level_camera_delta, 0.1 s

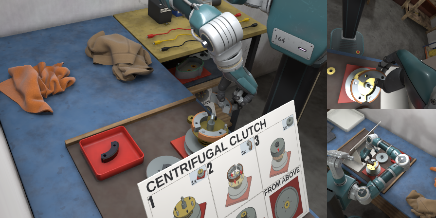R 202 550 663, -21 98 -2, 97 21 15, 16, tips 15 31 124, 24 61 126, 6 62 125, -10 42 56, -22 41 51. Base. Camera 743, 4 66 75, 100 -6 0

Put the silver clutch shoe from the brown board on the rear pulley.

R508526495499504500485t502520493i498489496m499491496r500500501l500500500 B500500500
